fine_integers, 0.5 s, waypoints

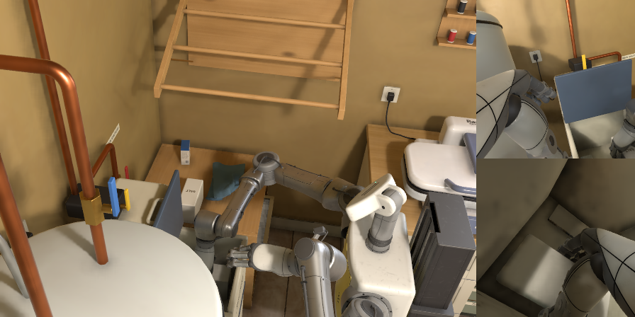R 562 -105 118, -1 -33 -95, 2 95 -33, 91, tips 11 4 133, 25 111 135, 7 112 136, -11 113 131. L 389 167 554, 34 -40 -85, -94 -12 -31, 104, tips 9 10 133, 25 -112 135, 6 -113 135, -11 -113 131. Camera 329 1039 1595, 10 -77 -63, -99 -16 4
56239,-10480,11762,-326,-30962,5174,9126,1104,413,13322,2491,11149,13482,711,11168,13557,-1130,11284,13120,38896,16698,55439,21486,-20382,8364,10370,877,991,13309,2491,-11246,13485,647,-11255,13531,-1139,-11328,13127

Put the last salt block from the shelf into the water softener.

55842,-6630,31040,-439,-30893,5286,10370,837,-1037,13232,2465,11324,13449,613,11239,13558,-1125,11341,13114,38836,16779,55488,21476,-20379,8377,10370,877,989,13310,2492,-11248,13484,647,-11252,13532,-1140,-11328,13127
